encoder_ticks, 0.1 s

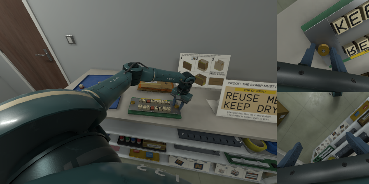R joints -4 109 28 126 -61 96 -137, 306 -329 1148, 0 0 -100, 0 100 0, 110. L joints 86 25 -99 62 -89 79 -148, 584 175 912, 0 0 -100, 11 99 0, 38. Torso joints 428. Base. Head 44 38. Camera 91 60 1368, 57 55 -61, 70 -72 0
1997,3294,2367,3476,1358,3144,488,110,3023,2327,922,2755,1041,2943,359,38,428,0,0,2048,2549,2479

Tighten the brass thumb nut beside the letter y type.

1997,3294,2367,3476,1358,3144,488,110,3025,2327,923,2753,1042,2946,357,38,428,0,0,2048,2547,2479
